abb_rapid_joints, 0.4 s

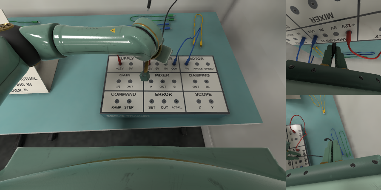R joints 113 32 -80 82 118 -74 159, 657 -69 343, 40 54 -74, 90 -7 44, 2. L joints 86 14 -88 108 68 -92 94, 519 -61 115, 51 -30 -81, 50 87 0, 11. Torso joints 220. Base. Head 0 66. Camera 179 0 499, 40 0 -91, 0 -100 0
T_ROB_R: MoveAbsJ [112.9,31.9,-80.4,82.5,117.9,-73.9,158.8], vmax, fine, tool0;
T_ROB_R: g_MoveTo 2.3;
T_ROB_L: MoveAbsJ [86.3,14.2,-88.0,108.1,67.8,-91.6,93.6], vmax, fine, tool0;
T_ROB_L: g_MoveTo 10.6;
Set_torso [220.0];
Set_base [0.0,0.0,0.0];
Set_head [0.0,66.1];

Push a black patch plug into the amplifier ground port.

T_ROB_R: g_MoveTo 0.4;
T_ROB_L: MoveAbsJ [85.1,14.5,-88.8,108.6,66.1,-91.3,94.0], vmax, fine, tool0;
T_ROB_L: g_MoveTo 0.5;
Set_base [-0.1,-0.2,0.0];
